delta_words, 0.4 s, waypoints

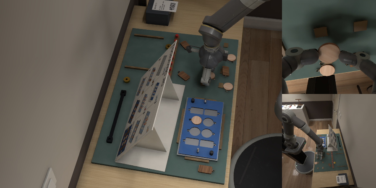R 229 1428 1221, 5 100 4, 38 -6 92, 32, tips 0 -29 158, 30 126 156, 0 26 160, -30 126 155. Base. Camera 1487, -3 78 62, 100 4 0

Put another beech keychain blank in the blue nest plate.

R left 21 up 11 near 116 ccw 25 tipright 1 close 15t500505498i500502498m500492497r500500501 B500500500
